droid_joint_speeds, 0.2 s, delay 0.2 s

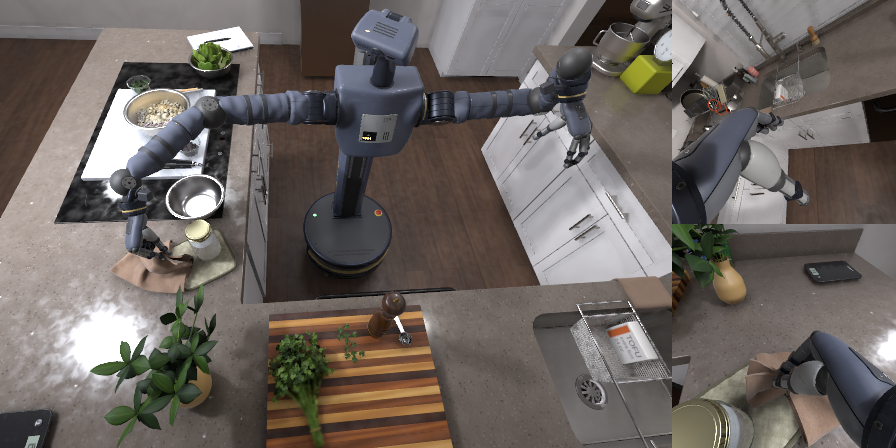R joints -50 106 29 45 149 -56 -7, 530 -676 93, 19 52 -84, 86 -49 -11, 0, tips 16 38 127, 17 54 126, 6 45 62, -10 43 56, -22 42 51. L joints 146 78 -91 108 87 -115 46, 380 440 345, 0 0 -100, -91 -42 0, 96, tips 15 12 123, 21 -106 124, 4 -106 125, -13 -107 122, -28 -104 102. Torso joints 653. Camera 984 -281 965, -52 11 -85, 9 99 7

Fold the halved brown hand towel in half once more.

[-0.46, 0.15, 0.18, -0.11, 0.25, 0.33, -0.16, 1.00, -0.002, -0.010, 0.004, 0.002, 0.011, 0.007, 0.000, 0.000, 0.000, 0.000, 0.000, 0.000, 0.000, 0.000, 0.000, 0.00, 0.00, 0.00, 0.00, 0.00, 0.00, 0.00, 0.00, 0.000, 0.000, 0.000, 0.000, 0.000, 0.000, 0.000, 0.000, 0.000, 0.000, 0.000, 0.000, 0.000, 0.000, 0.000, 0.000]
